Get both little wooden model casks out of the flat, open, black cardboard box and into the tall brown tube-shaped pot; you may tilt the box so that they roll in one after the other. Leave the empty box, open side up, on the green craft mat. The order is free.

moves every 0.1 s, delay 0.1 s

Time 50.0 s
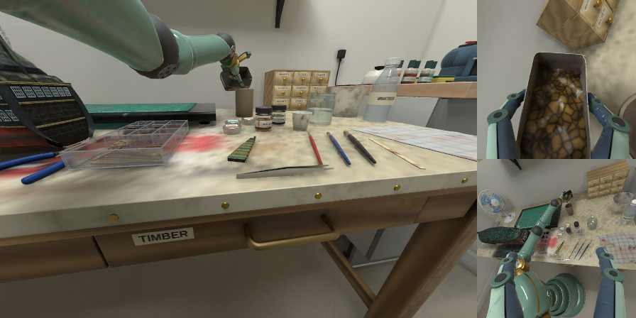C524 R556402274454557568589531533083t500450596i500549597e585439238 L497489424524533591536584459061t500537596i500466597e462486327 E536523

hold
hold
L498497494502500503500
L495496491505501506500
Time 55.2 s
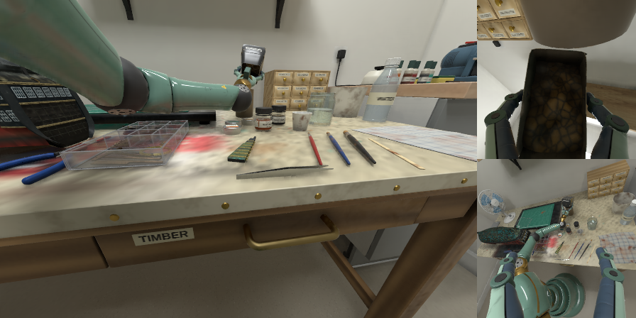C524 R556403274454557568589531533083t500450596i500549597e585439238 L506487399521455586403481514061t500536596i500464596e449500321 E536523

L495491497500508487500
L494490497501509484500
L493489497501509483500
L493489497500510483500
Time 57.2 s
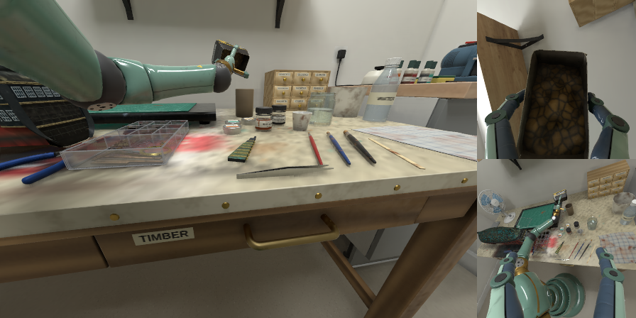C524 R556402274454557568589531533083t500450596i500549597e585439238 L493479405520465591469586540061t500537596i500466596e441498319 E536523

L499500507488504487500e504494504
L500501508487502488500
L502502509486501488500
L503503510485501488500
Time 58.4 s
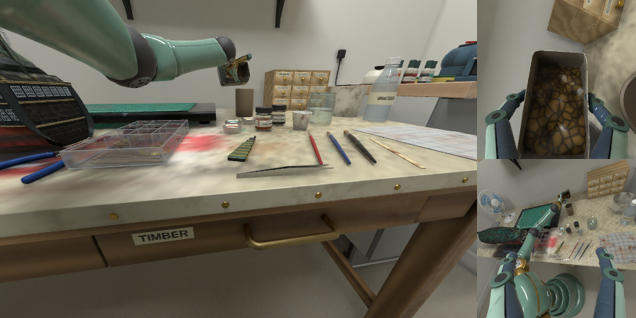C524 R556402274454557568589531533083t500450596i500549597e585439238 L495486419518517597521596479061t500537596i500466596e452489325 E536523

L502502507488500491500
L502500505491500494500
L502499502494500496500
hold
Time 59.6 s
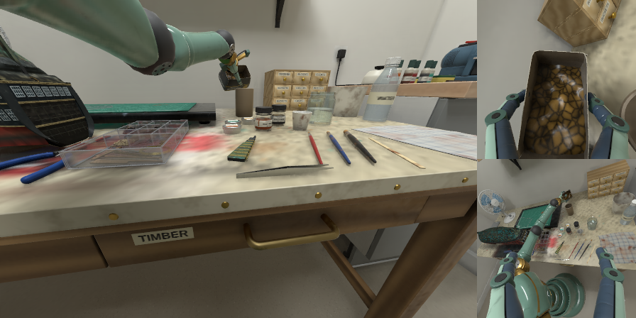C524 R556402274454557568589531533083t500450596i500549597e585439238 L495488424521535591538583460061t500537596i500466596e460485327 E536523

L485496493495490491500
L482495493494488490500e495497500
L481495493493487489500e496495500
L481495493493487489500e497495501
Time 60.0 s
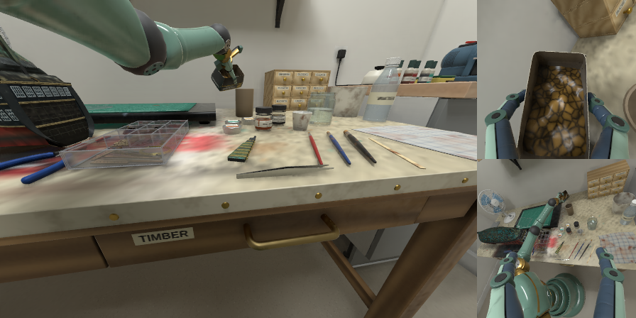C524 R556402274454557568589531533083t500450596i500549597e585439238 L488488422512541591555573460061t500537596i500466596e457485326 E536523

L481495493493487489500
L481495493493486489500
L480495493494486489500
L480496493494487489500
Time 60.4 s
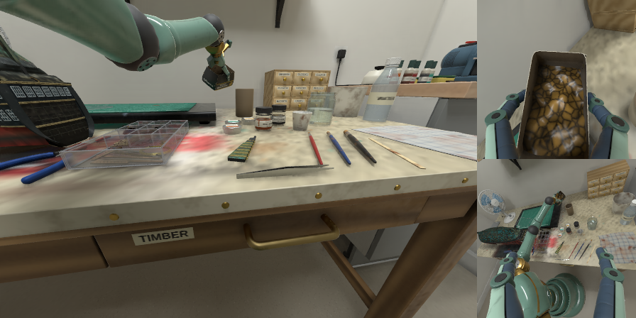C524 R556402274454557568589531533083t500450596i500549597e585439238 L479487420501549587574558466061t500537596i500466596e454483326 E536523

L479497492493487489500
L477497492493487489500
L473498492493487489500
L469500491493487489500
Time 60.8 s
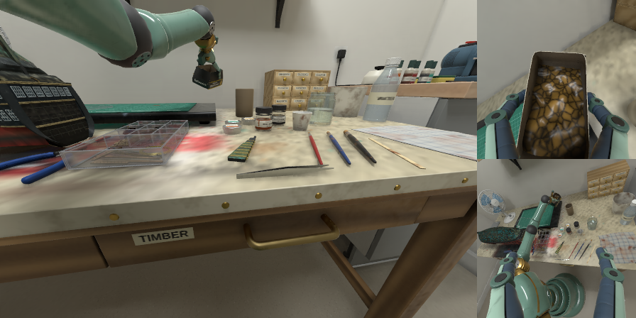C524 R556402274454557568589531533083t500450596i500549597e585439238 L469487417494559581588541477061t500537596i500466596e452482326 E536523

L467502489493487489500
L464504489493487489500
L462505489493487489500
L461505488493487489500
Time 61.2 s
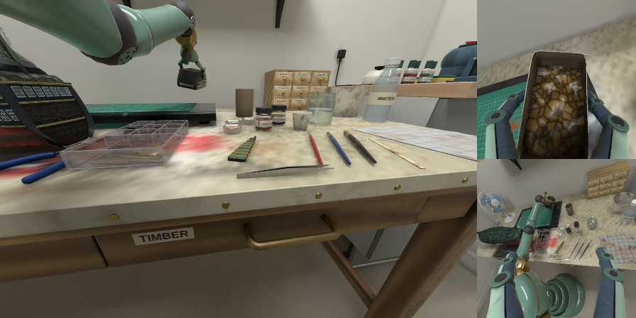C524 R556402274454557568589531533083t500450596i500549597e585439238 L454489414490569572597523492061t500537596i500466596e447481324 E536523

L462506488493487489500
L469513490494489491500
L478520493496492494500
L488522495498496497500
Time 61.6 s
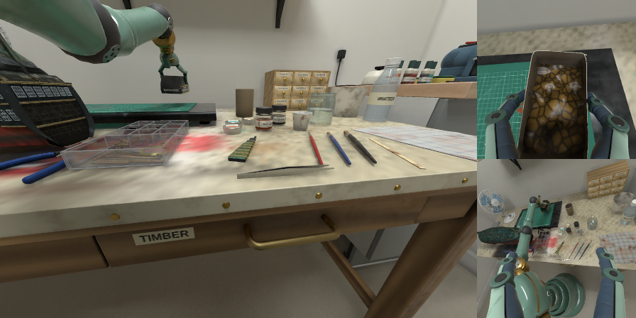C524 R556402274454557568589531533083t500450596i500549597e585439238 L440495410488577563599509508061t500537596i500465596e441481322 E536523

L496519496
L500514497
L501510498
L501504498
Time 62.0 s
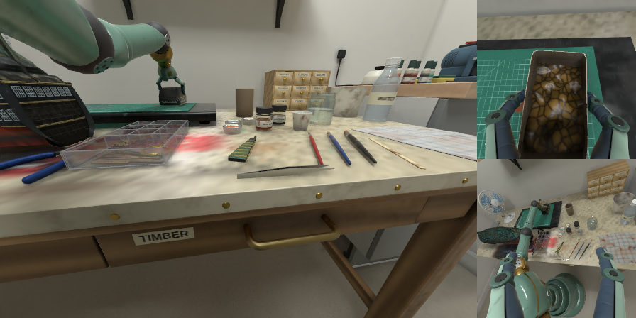C524 R556402274454557568589531533083t500450596i500549597e585439238 L437503409488578562599507510061t500537596i500465596e439485321 E536523

L500500497
hold
hold
L500500498500500500500t500472497i500538490
Lt500490501i500514500
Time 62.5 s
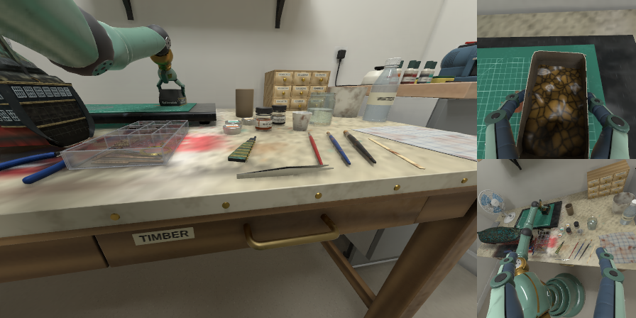C524 R556402274454557568589531533083t500450596i500549597e585439238 L437504409489578562599507510061t500537596i500465596e439485321 E536523

Lt500501500i500499500
Lt500503500i500497500
Lt500505500i500496500
Lt500512499i500485500
Li500488500
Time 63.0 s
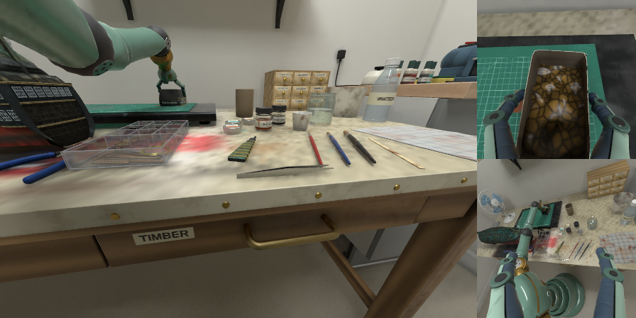C524 R556402274454557568589531533083t500450596i500549597e585439238 L437505409489578562599507510068t500541596i500462596e439485321 E536523

Lt500506500i500493500
Lt500500501
hold
hold
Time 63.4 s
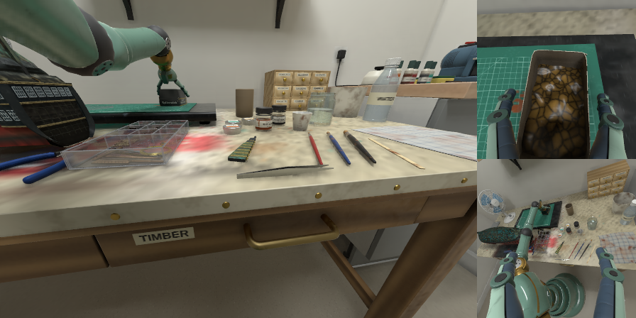C524 R556402274454557568589531533083t500450596i500549597e585439238 L437505409489578562599507510083t500551596i500450596e439485321 E536523

hold
L501497498
L501489497e501494501
L501479495e500490502
L501466493e502487502
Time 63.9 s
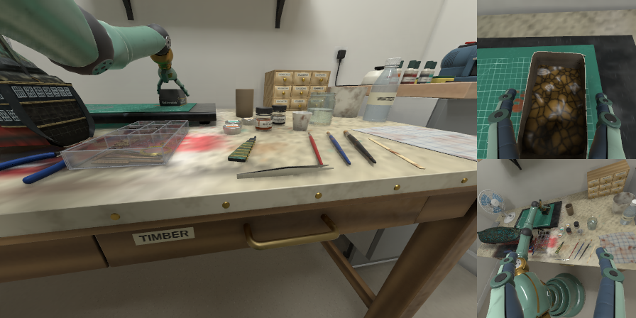C524 R556402274454557568589531533083t500450596i500549597e585439238 L438503409489578562599507510083t500550597i500450597e438484321 E536523

L501457491
L501455491
L501458492
L502468494
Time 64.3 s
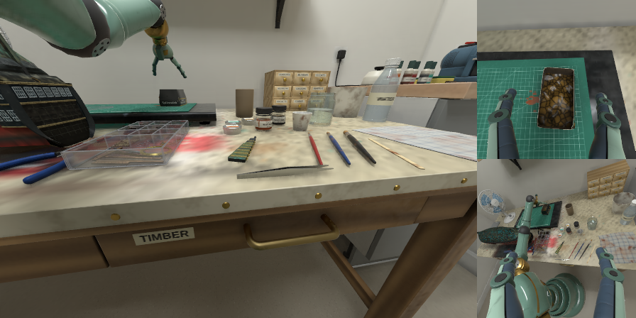C524 R556402274454557568589531533083t500450596i500549597e585439238 L438487407489578562599507510083t500550597i500450597e439478322 E536523

L501478495
L501488496
hold
L500499498
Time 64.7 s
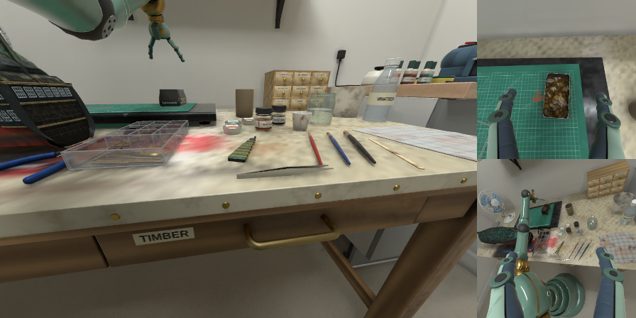C524 R556402274454557568589531533083t500450596i500549597e585439238 L438477405489578562599507510083t500550597i500450597e441473323 E536523

hold
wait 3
L500499499
hold
hold
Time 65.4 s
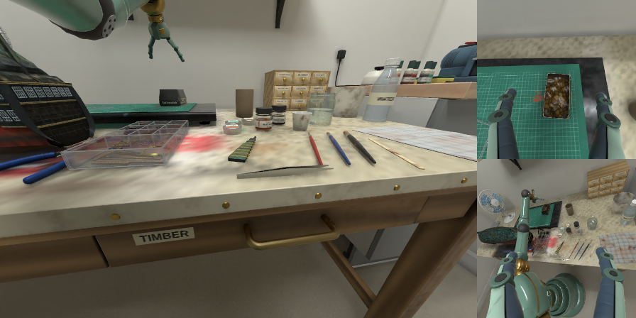C524 R556402274454557568589531533083t500450596i500549597e585439238 L438477405489578562599507510083t500550597i500450597e442473323 E536523

L501499498
hold
hold
hold
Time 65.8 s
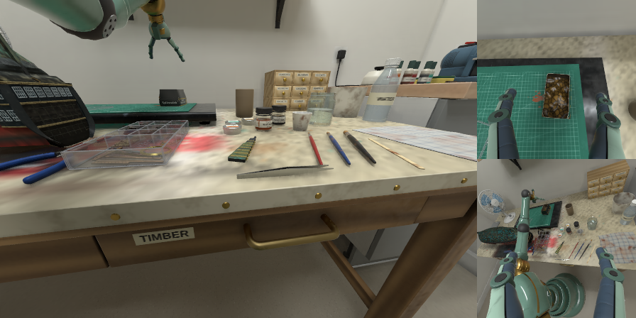C524 R556402274454557568589531533083t500450596i500549597e585439238 L438477405489578562599507510083t500550597i500450597e442473323 E536523

hold
hold
hold
hold
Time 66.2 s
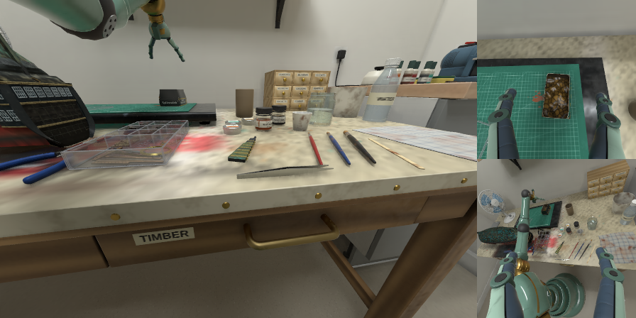C524 R556402274454557568589531533083t500450596i500549597e585439238 L438477405489578562599507510083t500550597i500450597e442473323 E536523

done
